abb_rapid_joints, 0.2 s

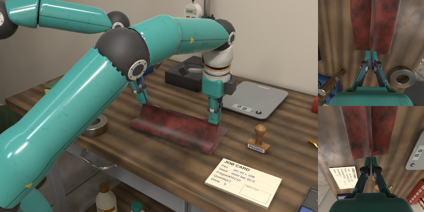R joints 8 39 61 -18 72 -100, 603 -335 977, 9 4 -100, 99 9 9, 2. L joints -33 54 63 -16 61 -46, 578 -103 977, 18 -17 -97, -98 -11 -17, 2. Torso joints 513. Camera -81 -692 1437, 68 55 -49, 61 -79 -3
T_ROB_R: MoveAbsJ [8.4,39.4,61.3,-17.6,72.1,-100.2], vmax, fine, tool0;
T_ROB_R: g_MoveTo 2.0;
T_ROB_L: MoveAbsJ [-32.6,54.1,62.6,-16.2,60.6,-46.2], vmax, fine, tool0;
T_ROB_L: g_MoveTo 2.0;
Set_torso [512.8];

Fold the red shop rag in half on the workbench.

T_ROB_R: MoveAbsJ [7.9,47.2,51.7,-18.7,72.7,-99.7], vmax, fine, tool0;
T_ROB_R: g_MoveTo 0.2;
T_ROB_L: MoveAbsJ [-30.1,60.1,54.1,-16.7,60.8,-49.2], vmax, fine, tool0;
T_ROB_L: g_MoveTo 0.4;
